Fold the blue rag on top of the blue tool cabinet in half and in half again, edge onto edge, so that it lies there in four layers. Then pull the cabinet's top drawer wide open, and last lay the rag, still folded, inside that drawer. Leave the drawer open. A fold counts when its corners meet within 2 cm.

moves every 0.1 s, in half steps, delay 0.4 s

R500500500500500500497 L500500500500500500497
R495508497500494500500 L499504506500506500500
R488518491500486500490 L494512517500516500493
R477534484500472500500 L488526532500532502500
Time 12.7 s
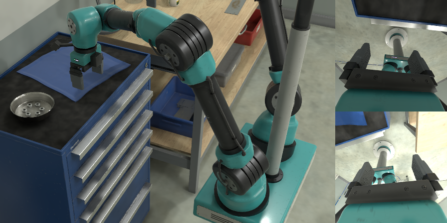C537 R497706697499600500546500589094 L444721576499600500546500589094

R465550475502458500481 L482538549500548502492
R455564471502450500500 L478546561500560502500
R452570468502444500491 L475548564500566502491
R450568466502444500500 L476550566500566502500
R450570466502442500491 L476552568501568502491
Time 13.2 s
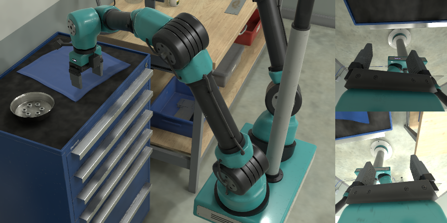C537 R492714694499600501526499596077 L442726583499600500566501575076

R452570468501442502500 L476550566501566502500
R450570466501444502491 L476550566500566502492
R450570466502444500500 L476550566500568502500
R450570466502442500493 L476550568501568504492
R454568469502444500500 L476548566501566504500
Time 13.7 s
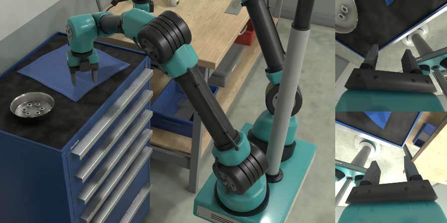C537 R477735684498600502467497594054 L434741603497600501599503515054

R456564469502448500497 L478546561500562502500
R463554473500458502500 L482540551500550502500
R473536482500470502500 L488526534501534502500
R486518491502484500500 L494512519502520500500
R495508497500494500500 L496506507500508500497
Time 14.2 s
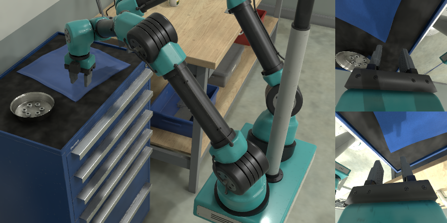C537 R463754675497600503424495565040 L428755621496600502589504454042

hold
hold
hold
R500500500
hold
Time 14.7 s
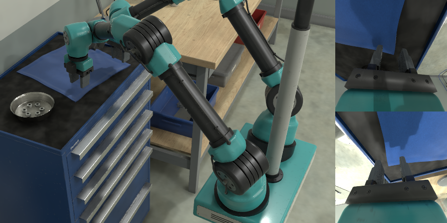C537 R461758673496600502418495556040 L427758625496600503582505443039

hold
R500504500 L500504500
R498522500502500500500 L498522500
R498540500 L496540499
R498546500 L496546499
R500542500 L498542501
R500532500 L500532502
R500522500 L500522500
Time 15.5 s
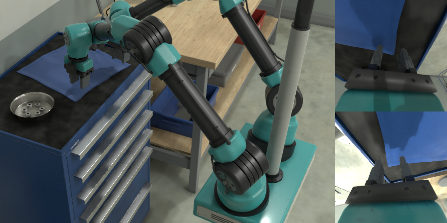C537 R460762673496600503418494556040 L427762625496600503582505444039

R500514500 L500514500
R500510500 L500508500
R500508500 L500506500
L500506500
R500506500 L500506500
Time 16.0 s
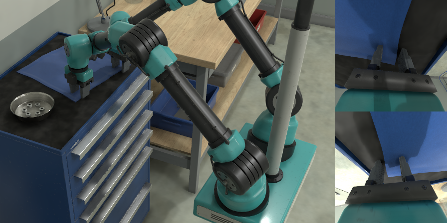C537 R460769673495600504418494556040 L426770625496600503582505444039

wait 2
R498506501499500498493 L498506501498500500493
R495506503499500498487 L495506505498500500490
R495506503 L493506504499500498490
R495508503499500498490 L495508503499500498490
R495508505 L495508503
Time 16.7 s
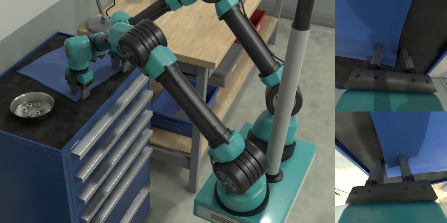C537 R460769673495600504418494556040 L426770625495600503582506444039

R495508503499500498491 L495508505500500500490
R493508504499500498491 L493508504500500500490
R495508503500500498495 L495508503499500498494
R495508503500500500500 L493508503499500498495
R495510503 L493508503
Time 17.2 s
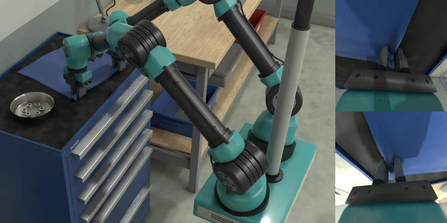C537 R458769674496600503418495556014 L424770626495600503582505444016

R495510503 L495510503
hold
hold
hold
R500500500 L500500500
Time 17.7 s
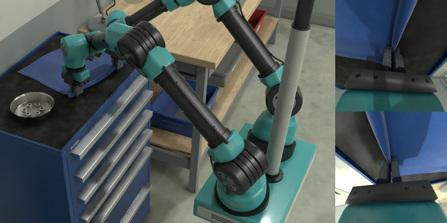C537 R457769675496600503418495556007 L423770627496600503582505444006

R502490499 L504490499
R509474498 L513474497
R517458498499496498500 L524458495500496500500
R527450498499492498500 L541448493498492500500
R537450500499490498500 L556448490499490498500
R543450502499490498500 L566448489499490498500
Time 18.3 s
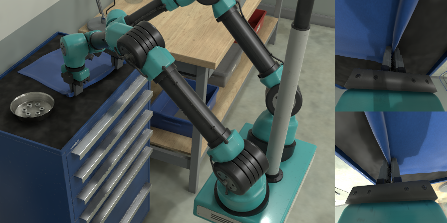C537 R458766675496600503418495556007 L424768627496600503582505444005

R545452500499488498500 L568450489499490496500
R545450500499488498500 L570448489499488496500
R545452502499488496500 L568448489499486498500
R543454502499488496500 L566452491497488497500
R539458499499490498500 L560456491499490496500
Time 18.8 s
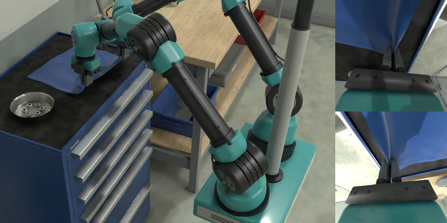C537 R466754675498600501413497550006 L437755625497600501587503450005

R531468499499492498500 L547466492499492498500
R518480500499494498500 L530478495499494498500
R508490502 L513490499
R502496500
L500500500
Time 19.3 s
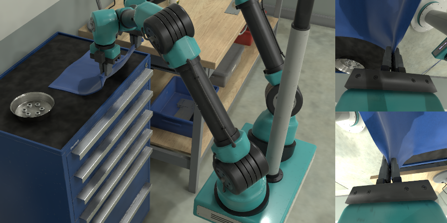C537 R479741675500600500408500539006 L456741622499600500592501461005

hold
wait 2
R488504506 L490504506499500498500
R476508513499500496500 L479510512497500493500
R459518525496498491500 L463516520497498487500
R445522534494498488500 L451520526493498484500
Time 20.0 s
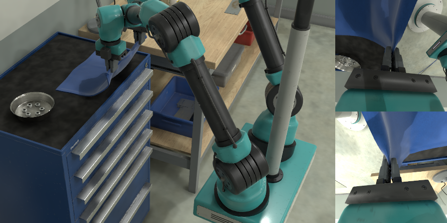C537 R480740675501600500408501538006 L458740621500600500592500462005

R436532537495498487500 L442530530492498482500
R435536532495498487500 L440536529492498480500
R436544530495498487500 L440544527492500480500
R438550527495500487500 L441550525494500482500
R444550522496500489500 L444550522493500484500
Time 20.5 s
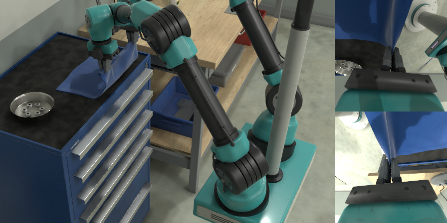C537 R470744681508600497408509537006 L449744626511599495592488463005

R448546521498500491500 L448546521495500487500
R455542518497500493500 L452542520496500491500
R462536514497500495500 L461534516497500493500
R473524512499500496500 L473524510497500495500
R482518508 L482518506499500496500
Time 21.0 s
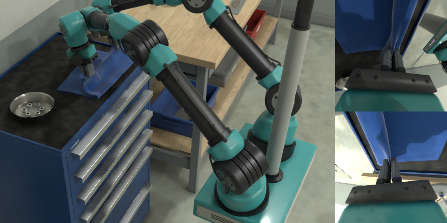C537 R453756689520598492409521536006 L433756633528595489589470465005

R493508504 L493508504
R498502501
hold
hold
R482502508501500504500 L485500505500500502500
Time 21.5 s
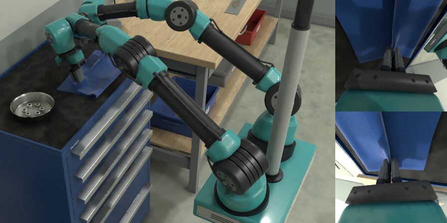C537 R445763692524597491410526535006 L424763636533593487587464466005

R461502516504500509500 L469502511501500504500
R453504518504500509500 L464504514503500507500
R457502517504500509500 L466502513503500507510
R473504510503500507500 L478502507501500504500
R489500504501502504511 L491502504500500502509
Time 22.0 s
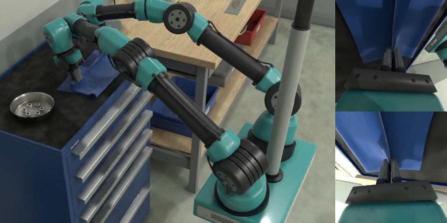C537 R439763694520598492409521536006 L420764638531594488588467465005

R493498503501500504500 L493498503501500502500
R491500504503500507517 L491500504503500505509
R484498507506500512500 L484496507504500511500
R475498511507500516503 L475498511505500515503
R464498514507500522500 L464498514509500523500
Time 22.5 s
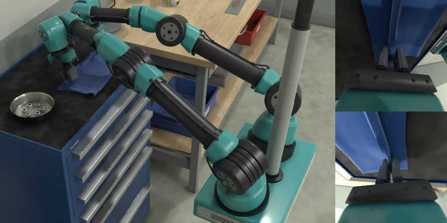C537 R434764696515599494408516536017 L416764640528595489589470465018

R457496517510500527503 L457498517512500527503
R460484515511500525500 L460484515510500527500
R466468513509500523504 L466470513510500527504
R478452507508500520500 L479450510509500523500
R489440504507500516500 L491440504507500516500
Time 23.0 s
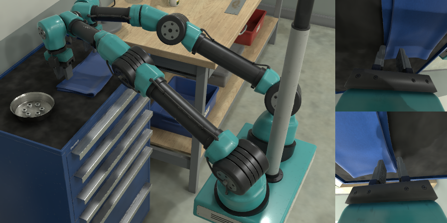C537 R425763700495600502407495537032 L406763643509600496593491463032

R495450503504500509500 L495448503504500511500
R498466501501500504500 L498466501503500507500
R498482500 L500484500
R499494498500500502503
R500502500
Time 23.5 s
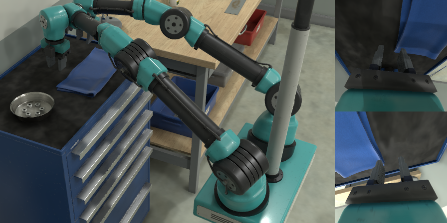C537 R421751701482598507409480536036 L402751645493600502593507463036

hold
hold
hold
R500502492500506498500 L503496480500490498503
R502502482500514498500 L508492457503480495505
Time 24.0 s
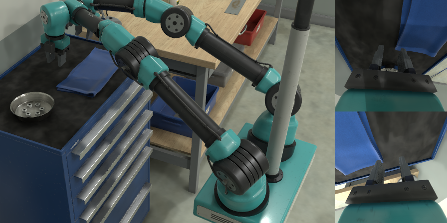C537 R421749701480598507409479536039 L402749645492600503593509463036

R502500466500524500500 L512482423506466491500
R504500456498532500500 L519480400507454489503
R504500448498536500500 L521476382507446487500
R502502445499540498500 L522474376507442485503
R502502445497540497500 L521474372507442485500
R502504445497540497500 L521476373507442485503
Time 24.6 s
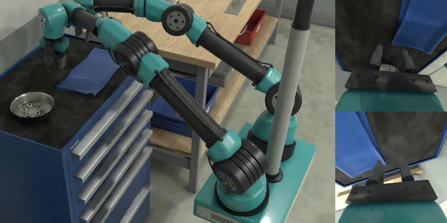C537 R421749696482598509415480549039 L404746633496600505598505483044

R504502446498540500500 L521474373508442483500
R503500441498538500500 L522476378510444484500
R506502440497540497500 L527490383517448481500
R505504433497542497500 L534506387524452475503
R504504427499544498500 L544528397536458469500
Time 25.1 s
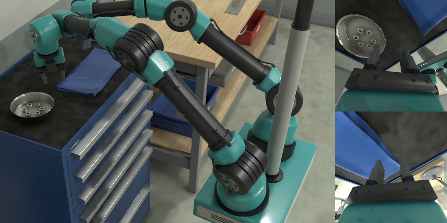C537 R422750679488598513442483580039 L411739594505599514590489542050

R504502421499544498500 L550544407546462468500
R503504415496544499500 L554554408555464466500
R505504417496544499500 L554554410557466466500
R505504415497544497500 L552554407557466466500
R505504417497544497500 L549558413557468466503
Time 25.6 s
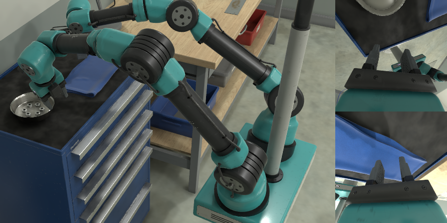C537 R423750660495599514478486597039 L422744564516587546557454568053

R504508431499538498500 L540566431559472468500
R504512448499532498506 L530576458560476473500
R503518468498524500500 L519588490558482479500
R501520488498516500508 L507590516551488485500
R500518498498510500500 L501574521539494491500
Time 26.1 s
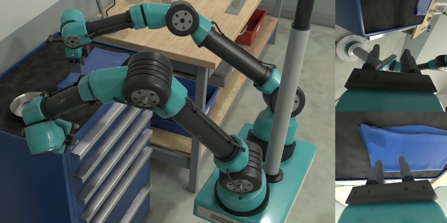C537 R424752639501599511515489598039 L435758543517549585520413546056

R500512500 L503550515526496494500
R500504502500502500500 L502524509513498497500
R500502500 L499508504
hold
L500500500
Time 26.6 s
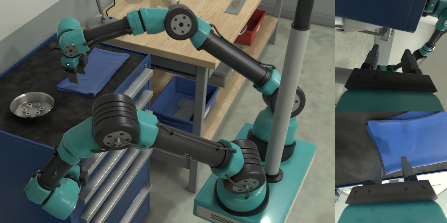C537 R425756633504599510532490594047 L439780543509502600500400501056

R500502500
R497520497
R493540494500502500500
R494546492500504500500
R496542493
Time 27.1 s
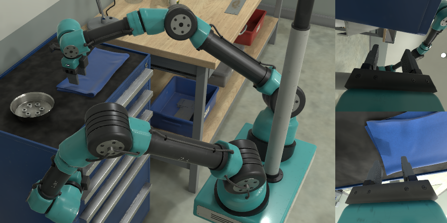C537 R424757633504599510533490594047 L439781544509500600500400500056

R497532497
R498524500
R500516500
R500510500
hold
